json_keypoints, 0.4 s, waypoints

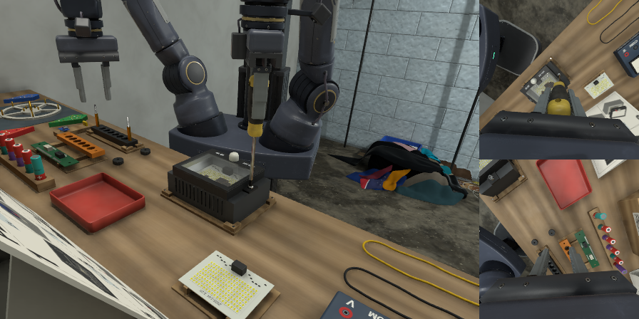R 423 -229 973, 0 0 -100, 72 -70 -1, 39. L 482 153 1014, 0 0 -100, 92 40 0, 33. Base. Camera 978 285 1163, -86 -27 -43, -32 94 5
{"right": {"points": [424.0, -229.2, 1092.7, 402.2, -208.3, 972.8, 444.7, -249.4, 972.5]}, "left": {"points": [482.3, 152.3, 1133.9, 506.3, 163.1, 1013.9, 457.8, 142.2, 1013.9]}, "base": [0.0, 0.0, 0.000]}

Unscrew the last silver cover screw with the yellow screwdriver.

{"right": {"points": [424.3, -229.4, 1092.5, 402.5, -208.5, 972.7, 445.1, -249.7, 972.4]}, "left": {"points": [482.1, 152.2, 1131.2, 485.0, 161.7, 1011.2, 478.3, 142.9, 1011.2]}, "base": [0.0, -0.1, 0.000]}
